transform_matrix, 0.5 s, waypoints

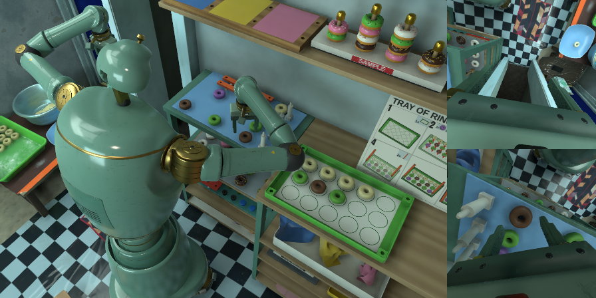R 464 -208 66, 1 0 -100, -59 81 0, 68. L 407 421 169, 0 0 -100, 1 100 0, 110. Base. Camera -355 -700 1105, 51 38 -77, 56 -83 -3
right matrix: -0.811 -0.586 0.006 0.464 -0.586 0.811 0.000 -0.208 -0.005 -0.004 -1.000 0.066; gripper: 0.068
left matrix: -1.000 0.007 0.001 0.407 0.007 1.000 -0.003 0.421 -0.001 -0.003 -1.000 0.169; gripper: 0.110
base: 0.000 0.000 0.000

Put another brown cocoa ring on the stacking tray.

right matrix: -0.810 -0.586 0.006 0.466 -0.586 0.810 0.001 -0.208 -0.005 -0.003 -1.000 0.024
left matrix: -1.000 -0.002 0.001 0.407 -0.002 1.000 0.000 0.420 -0.001 0.000 -1.000 0.168
